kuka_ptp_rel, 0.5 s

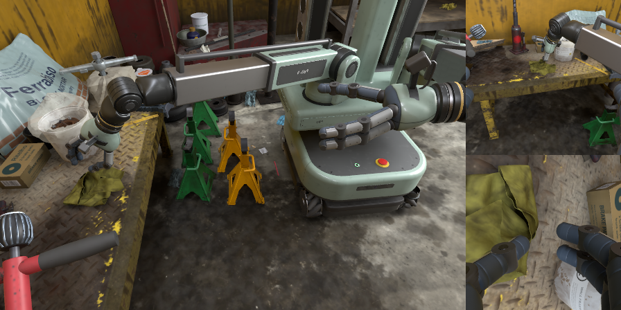R joints 61 99 252 -21 -64 47, 372 -908 537, 0 -65 -76, -26 -74 63, 24, tips 0 -21 146, 12 20 147, -12 20 147. L joints -29 106 244 76 -81 19, 540 -370 759, -27 -95 -18, -96 28 0, 126, tips 0 75 145, 12 -74 147, -12 -74 147. Torso joints 106. Camera 916 -546 1024, -73 3 -68, 8 100 -4

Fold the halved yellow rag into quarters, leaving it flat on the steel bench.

R: PTP_REL {A1 -2.31, A2 2.86, A3 -17.4, A4 -0.54, A5 -4.97, A6 20.88}
R: GRIP(49.9)
R: SET_thumb({thumb_x 0.0, thumb_y -12.9, thumb_z 0.0})
R: SET_index({index_x 0.0, index_y 12.9, index_z 0.1})
R: SET_middle({middle_x 0.0, middle_y 13.3, middle_z 0.1})
